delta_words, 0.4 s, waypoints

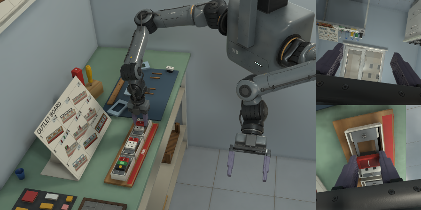R -174 1324 1552, 0 100 -1, 96 0 -28, 42. L 204 983 879, -22 50 -84, 97 0 -26, 94. Base. Camera 1403, -4 62 78, 100 7 0

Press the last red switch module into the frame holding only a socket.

R down 12 near 1 tipaway 0 close 9 L right 0
